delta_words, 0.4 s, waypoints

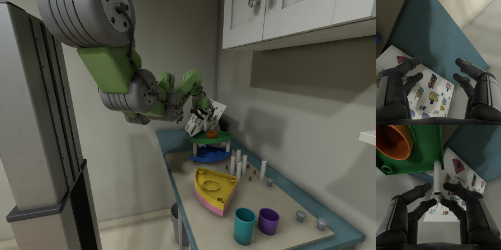R 103 256 995, 34 81 48, -82 0 58, 22, tips 19 -20 145, 18 18 146, -18 11 145, -18 -11 145. L -91 310 1130, 11 98 17, -84 0 55, 66, tips 18 41 147, 18 -41 147, -18 -41 147, -18 41 147. Base. Camera 478, 0 29 96, 100 0 0

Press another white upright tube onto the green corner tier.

R right 7 up 36 near 18 cw 1 open 7t500497501i500504501m500511501r500489501 L right 0t500500500i500500500m500500500r500500500 B500500500
